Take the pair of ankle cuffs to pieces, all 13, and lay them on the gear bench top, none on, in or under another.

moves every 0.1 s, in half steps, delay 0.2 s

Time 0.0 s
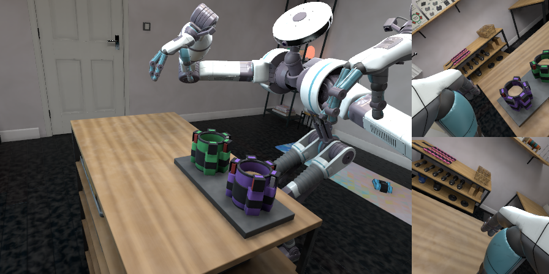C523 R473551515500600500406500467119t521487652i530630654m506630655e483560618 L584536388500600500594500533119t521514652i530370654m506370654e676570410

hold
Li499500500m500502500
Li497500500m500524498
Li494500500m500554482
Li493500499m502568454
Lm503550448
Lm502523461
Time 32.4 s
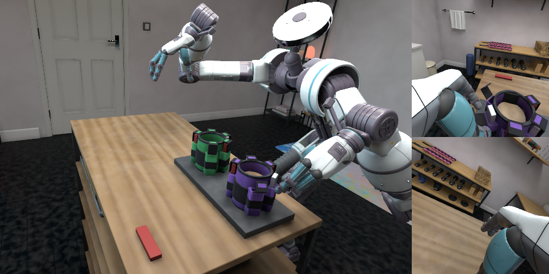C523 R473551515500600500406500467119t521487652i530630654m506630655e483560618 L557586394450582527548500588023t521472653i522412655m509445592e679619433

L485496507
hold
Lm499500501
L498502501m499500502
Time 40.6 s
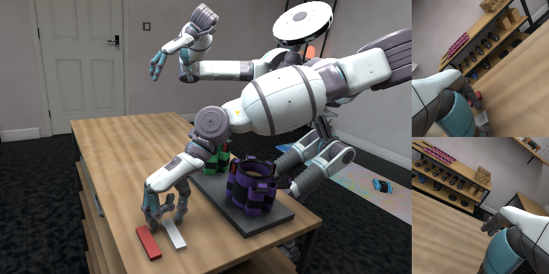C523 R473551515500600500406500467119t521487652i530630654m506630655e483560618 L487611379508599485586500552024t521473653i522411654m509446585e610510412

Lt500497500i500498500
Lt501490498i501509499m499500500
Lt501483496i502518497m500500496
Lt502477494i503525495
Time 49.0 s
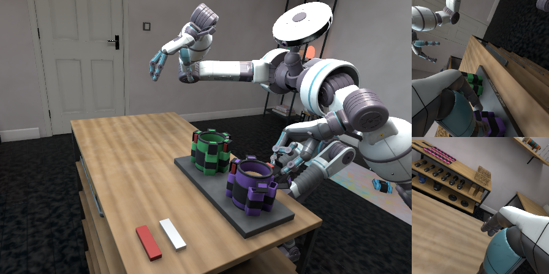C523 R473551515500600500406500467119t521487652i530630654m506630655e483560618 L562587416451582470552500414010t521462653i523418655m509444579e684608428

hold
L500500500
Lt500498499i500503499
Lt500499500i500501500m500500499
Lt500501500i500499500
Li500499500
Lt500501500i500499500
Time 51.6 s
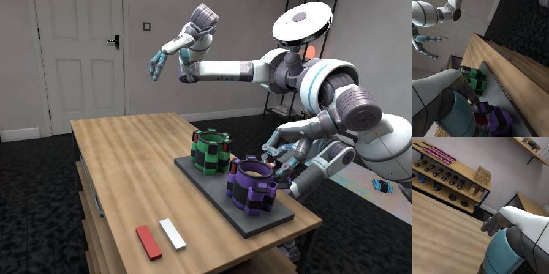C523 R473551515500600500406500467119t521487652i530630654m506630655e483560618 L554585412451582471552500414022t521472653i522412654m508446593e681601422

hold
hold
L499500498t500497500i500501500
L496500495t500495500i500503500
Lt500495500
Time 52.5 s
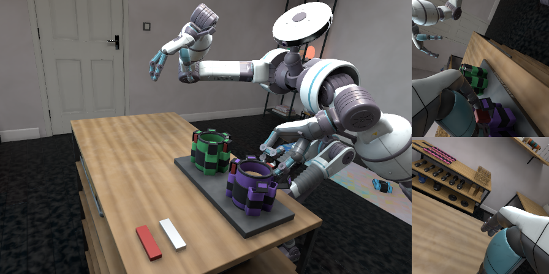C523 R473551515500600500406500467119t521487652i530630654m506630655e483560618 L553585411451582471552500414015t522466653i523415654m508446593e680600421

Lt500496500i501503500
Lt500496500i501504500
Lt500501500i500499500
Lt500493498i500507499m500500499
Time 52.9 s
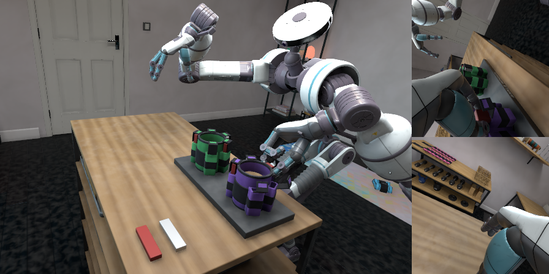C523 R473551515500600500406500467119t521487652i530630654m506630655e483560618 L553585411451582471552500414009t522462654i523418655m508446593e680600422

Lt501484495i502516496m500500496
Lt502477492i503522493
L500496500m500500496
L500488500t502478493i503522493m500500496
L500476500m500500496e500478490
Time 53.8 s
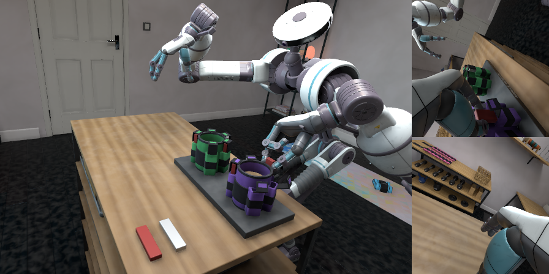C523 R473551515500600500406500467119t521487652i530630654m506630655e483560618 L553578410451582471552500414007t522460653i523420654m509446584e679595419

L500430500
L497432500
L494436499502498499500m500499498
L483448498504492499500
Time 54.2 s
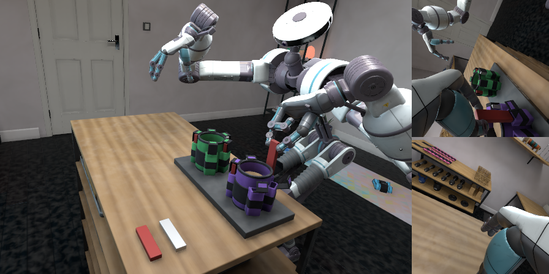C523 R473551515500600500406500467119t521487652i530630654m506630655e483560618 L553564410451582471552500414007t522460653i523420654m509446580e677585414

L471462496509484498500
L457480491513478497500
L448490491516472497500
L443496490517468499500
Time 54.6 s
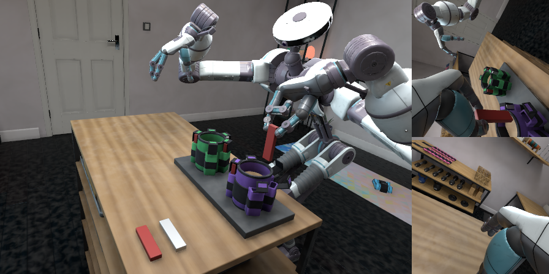C523 R473551515500600500406500467119t521487652i530630654m506630655e483560618 L549556410455584471558503419007t522460653i523420654m509445579e675576411

L443496490517468499500
L443498490517468496500
L441500489517468496500
L441502489517468499500
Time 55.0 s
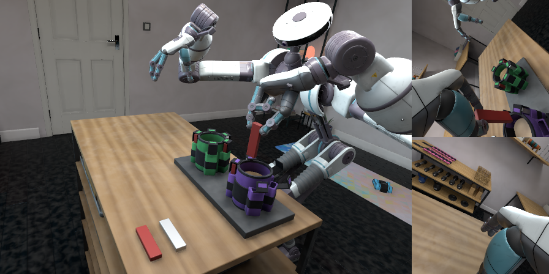C523 R473551515500600500406500467119t521487652i530630654m506630655e483560618 L538555408464589473575510434007t521460653i523420654m509445579e673563408

L441502489517468499500
L441500489517468499500
L440500490517468499500
L439498488517468499500
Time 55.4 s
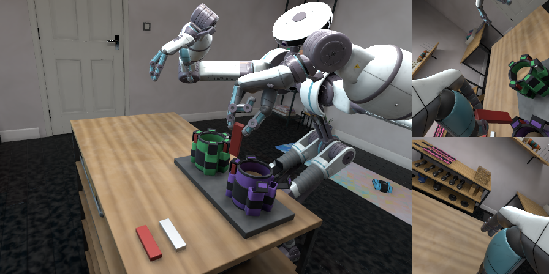C523 R473551514500600500406500467119t521487652i530630654m506630655e483560618 L524556405474594478590515458007t521460653i523420654m509445579e668540406

L440500487519468498500
L440496487517468499500
L442496486516468497500e449432508
L443496487516468497500
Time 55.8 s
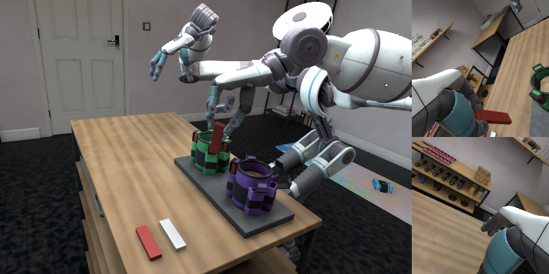C523 R473551515500600500406500467119t521487652i530630654m506630655e483560618 L512556403481597485597516482007t521460653i523420654m509445579e659521407

L443500487519468498500
L440508487517468499500
L436522488514470499500
L432540486513474497500
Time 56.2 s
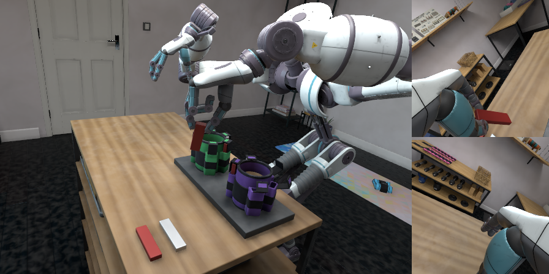C523 R473551515500600500406500467119t521487652i530630654m506630655e483560618 L500556401487599495599514506007t521460653i523420654m509445579e647508410

L429552486513476497500t504478493m500499500
L430556485512476498500
L432556483512476498500
L434558482512476498500
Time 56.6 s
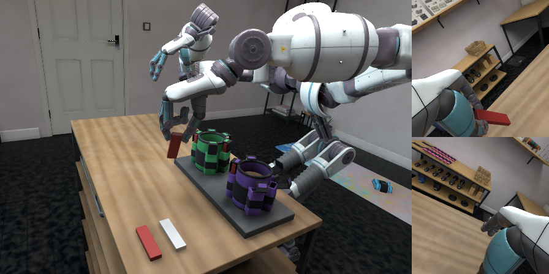C523 R472551515500600500406500467119t521487652i530630654m506630655e483560618 L486566398490599502596509525008t521460653i523420654m509444579e630501413

L432560483513476500500
L432562483513476500500
L435560484512478498500
L443556487509482498500
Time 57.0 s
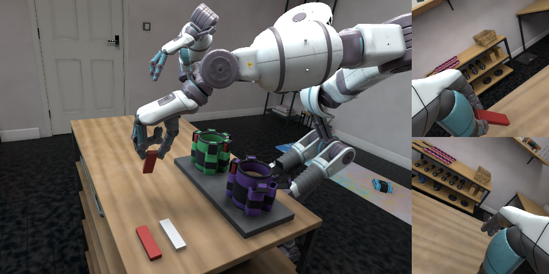C523 R473551515500600500406500467119t521487652i530630654m506630655e483560618 L472578395491599510591504542008t521460653i523420654m509444579e611501416

L454554491506486501500
L472550494503490500500
L490548498
L502542493
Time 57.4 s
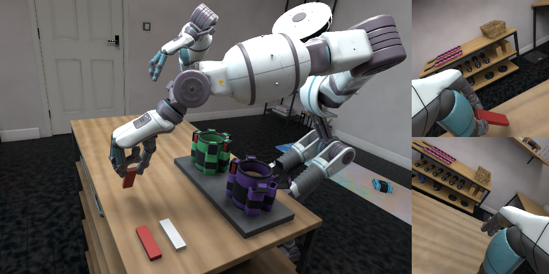C523 R472551515500600500406500467119t521487652i530630654m506630655e483560618 L462590394492599515586499551008t521460653i523420654m509444579e598504418

L508538488
L512532483
L515530480501500502500
L513528479
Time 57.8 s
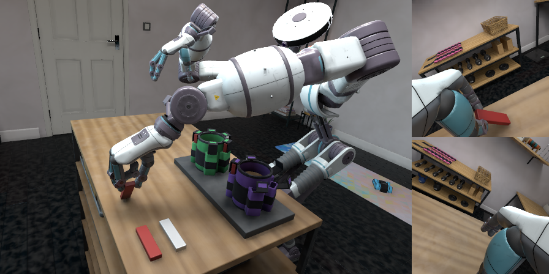C523 R473551515500600500406500467119t521487652i530630654m506630655e483560618 L463598392491599515586500551008t521460653i523420654m509444579e597508417

L513530479
L509532482
L509532485
L508532488
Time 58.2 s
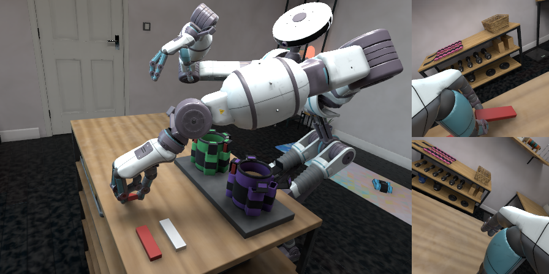C523 R473551515500600500406500467119t521487652i530630654m506630655e483560618 L465603388491598515586500551007t522460653i523420654m509444579e599511415

L510530490
L506524492
L503516495
hold
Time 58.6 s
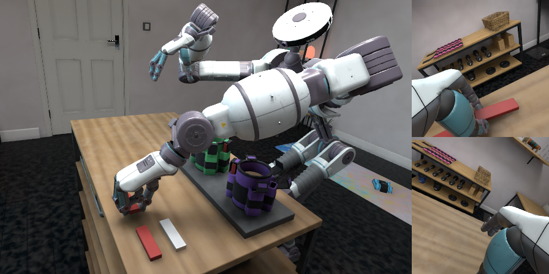C523 R473551515500600500406500467119t521487652i530630654m506630655e483560618 L467610385491598515586500551006t522459653i523420654m509444579e599515414

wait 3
L500502500t501489497i501511497
Lt500499500i500501500
Lt500501500i500499500
hold
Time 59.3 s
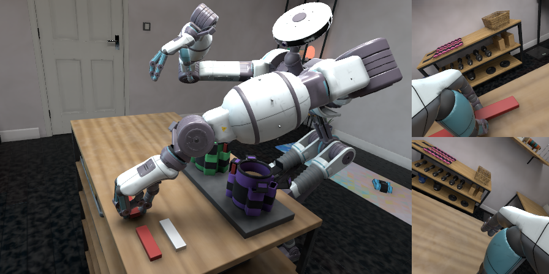C523 R473551515500600500406500467119t521487652i530630654m506630655e483560618 L467611385491598515586500551007t522459653i523420654m509444579e599516414

Lt500501500i500500499
Lt500502500
Lt500506500i499496500m500500501
Lt500511500i499495500m500501506
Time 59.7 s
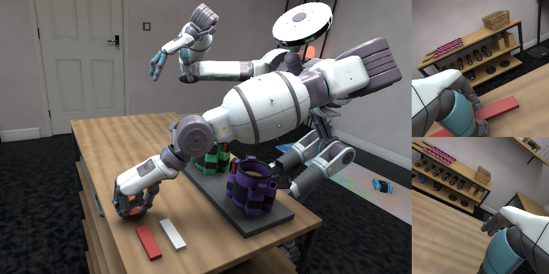C523 R473551515500600500406500467119t521487652i530630654m506630655e483560618 L467611385491598515586500551009t522460653i523417654m509444579e599516414

Lt499512500i499494500m500500507
Lt499511500m500500507
Lm500500507
Lt500501501i500503501m500501508
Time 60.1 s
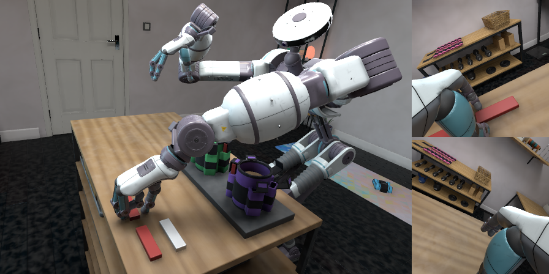C523 R473551515500600500406500467119t521487652i530630654m506630655e483560618 L467611385491598515586500551021t522470653i522412654m509444584e599516414

Lt501493500i501505500m500501505
Lt502484498i502513498m500501499
Lt502475494i503521494m500500496
L499496498t501482496i502516496m500500497
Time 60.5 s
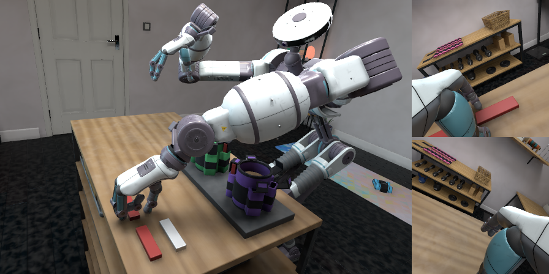C523 R473551515500600500406500467119t521487652i530630654m506630655e483560618 L467611385491598515586500551021t522471653i523414655m509445592e599516414

L499486498t499497499i500503499m500500501
L500474500t499508501i499494501m500500503
L501460502497502500500t499512501i498491501
L507446505493504498500t500512501i499490501m500500503e511464507
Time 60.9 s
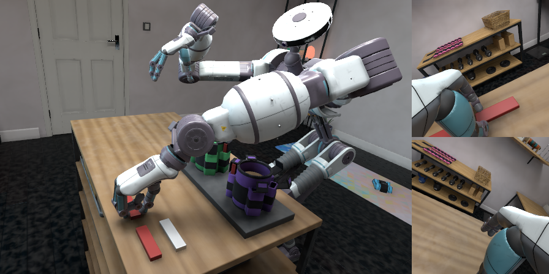C523 R472551515500600500406500467119t521487652i530630654m506630655e483560618 L467610385491598515586500551009t522462652i523420653m509446590e599515414

L512434508489506496500t500507501i499494501
L520428515486508496500t500502501
L532430520483512496500
L544428526481514492500i500501500
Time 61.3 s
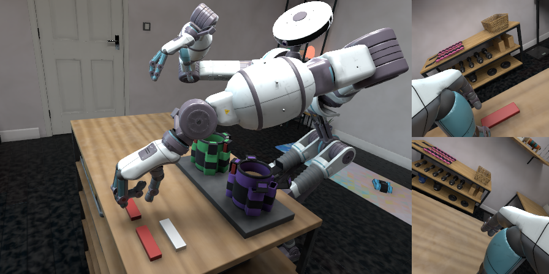C523 R473551515500600500406500467119t521487652i530630654m506630655e483560618 L469598386493599510587502549026t521474653i522410655m509446593e603506415

L551428531478514492500
L552430532478514492500
L555434532478514492500e555450517
L558442533480514491500
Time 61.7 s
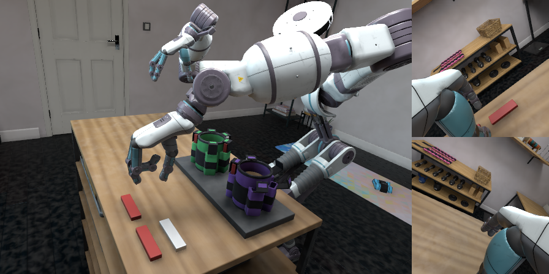C523 R473551514500600500406500467119t521487652i530630654m506630655e483560618 L478583390496600495592505540025t521474654i522410655m509446593e615495417

L562452537480514491500
L569462539480514491500
L575476542478514492500
L580486543478514492500
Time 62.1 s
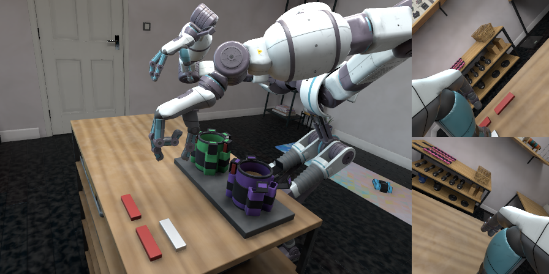C523 R472551515500600500406500467119t521487652i530630654m506630655e483560618 L491571397500598480595506529025t521474654i522410655m509446593e628487420

L581490548480514491500e570482510
L581492548480514491500
L583494548480514491500
L585502547480514491500
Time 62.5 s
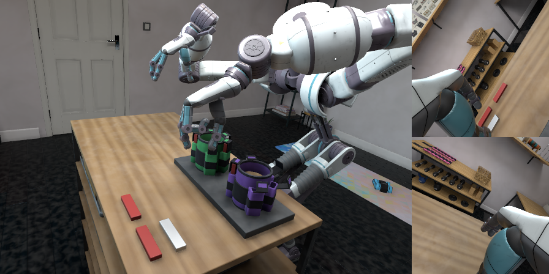C523 R473551514500600500406500467119t521487652i530630654m506630655e483560618 L507568405501594465598506518025t521474654i522410655m509446593e644484421

L584506545482512491500
L581512542484510493500e566504511
L578518542485508491500
L569524537486508493500
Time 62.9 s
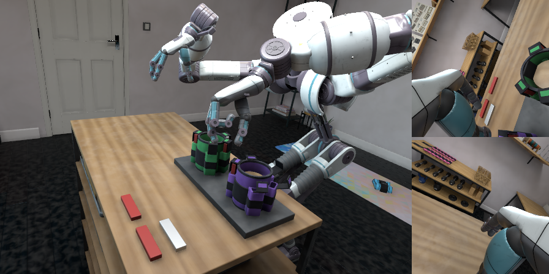C523 R473551515500600500406500467119t521487652i530630654m506630655e483560618 L525568414500587451600504508025t521473654i522410655m509446593e660486422

L558528527491506495500
L542532517493504495500
L526534507
L511534501
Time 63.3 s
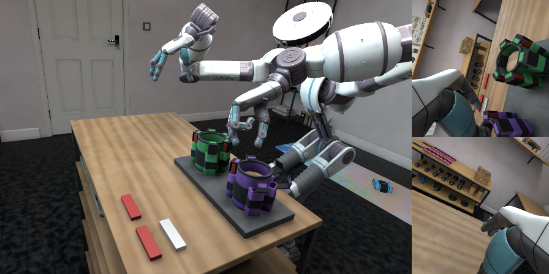C523 R473551515500600500406500467119t521487652i530630654m506630655e483560618 L538572421500583444600502502025t521474654i522410655m509446593e670490423

L503532497499500498500
L500528497
L499522498
L499512498
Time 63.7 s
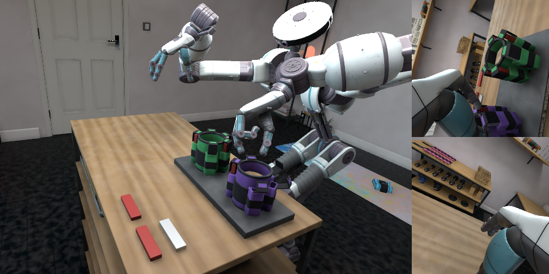C523 R472551515500600500406500467119t521487652i530630654m506630655e483560618 L541579421501582442600500502025t521473654i522410655m509446593e669494420

hold
L500502500
hold
hold
Lt500495500i500504500
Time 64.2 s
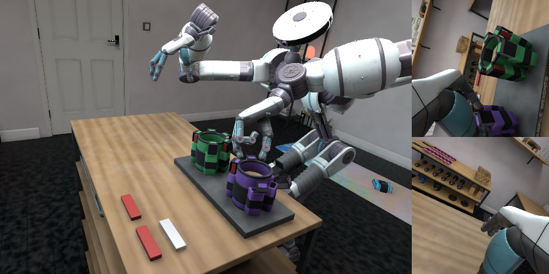C523 R473551515500600500406500467119t521487652i530630654m506630655e483560618 L540581421501582442600500502025t521473654i522410655m509446593e669495419

Lt500494500i501506500
Lt500494500i501506500
Lt500495500i501506500
Lt500495500i500506500
Lt500495500i500505500
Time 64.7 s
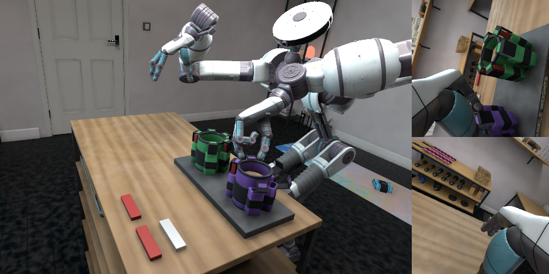C523 R473551515500600500406500467119t521487652i530630654m506630655e483560618 L540581421501582442600500502016t521468654i523416655m509446593e669495419

Lt500495500i500500499
Lt500498499i501504499
Lt500495498i501507498m500500498
Lt500492498i501511498m500501496
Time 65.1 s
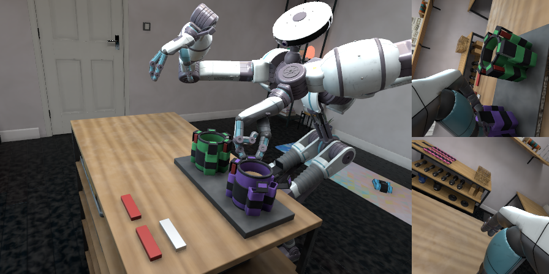C523 R473551515500600500406500467119t521487652i530630654m506630655e483560618 L540581421501582442600500502011t522464654i523418655m509446593e669495419

Lt501491498i502512498
Lm500500496
Lm500500496
Li501510497m500500496
Lm500500496
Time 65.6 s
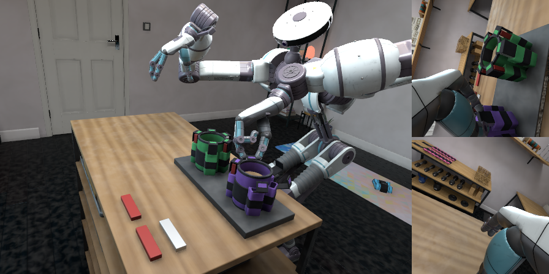C523 R472551515500600500406500467119t521487652i530630654m506630655e483560618 L540581421501582442600500502010t522463653i524420655m509446589e669495419

L501500502
L501500504m500500496
L499502508
L499502514m500500496
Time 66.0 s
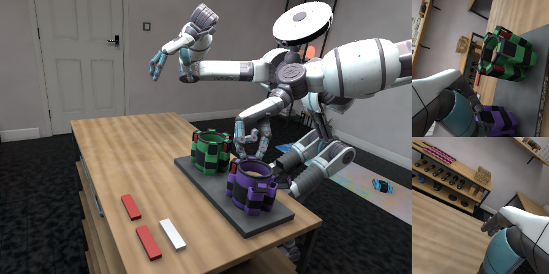C523 R473551515500600500406500467119t521487652i530630654m506630655e483560618 L540581421501582442600500502010t522464653i523420655m509446584e669495419

L500504516
L501506517
L501510517m500498499
L500514516
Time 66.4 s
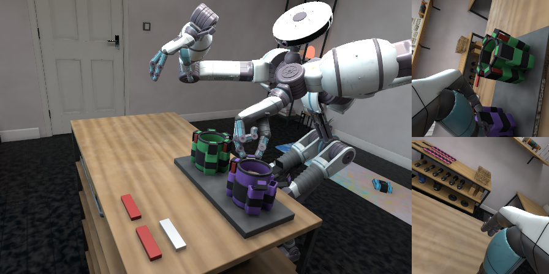C523 R473551515500600500406500467119t521487652i530630654m506630655e483560618 L540582423501582442600500502010t522464653i523420655m509446580e668495419

L500514513
L500514510
L498514507
L498512504
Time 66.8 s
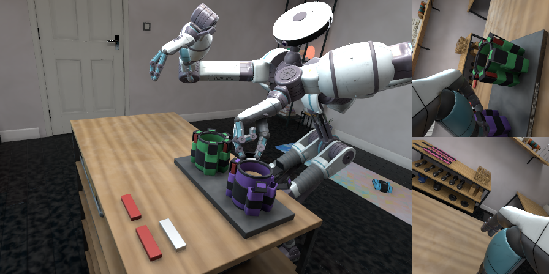C523 R473551515500600500406500467119t521487652i530630654m506630655e483560618 L540584426501582442600500502011t522463653i523421655m509444579e665497418

L500506503
hold
hold
Lt501493498i501507498
